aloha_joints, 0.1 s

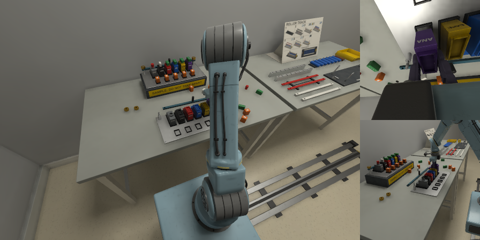R joints 11 33 -24 104 3 54 122, 500 -238 77, 0 -1 -100, 0 100 -1, 29. Torso joints 452. Base. Head -20 50. Camera 12 158 616, 60 -23 -77, -35 -94 0
[0.194, 0.579, -0.418, 1.812, 0.053, 0.943, 2.130, 0.40, 0.452, 0.000, 0.000, 0.000, -0.358, 0.872]

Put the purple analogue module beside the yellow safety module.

[0.195, 0.582, -0.417, 1.813, 0.056, 0.939, 2.129, 0.01, 0.452, 0.000, 0.000, 0.000, -0.358, 0.872]
